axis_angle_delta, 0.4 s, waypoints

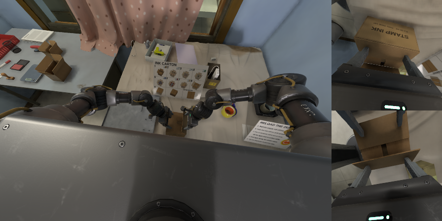R 375 -98 153, 0 26 -97, 100 0 0, 95. L 376 10 122, 0 -47 -88, 100 0 0, 96. Base. Camera 109 9 874, 41 6 -91, 14 -99 0

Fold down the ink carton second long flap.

right position: 0.0 2.7 -2.7; rotation: 0.84 -0.47 0.27 0.5
left position: 0.0 0.1 -0.4; rotation: 0.96 0.21 0.20 0.4; gripper: 9.7
base: 0.0 0.0 0.0
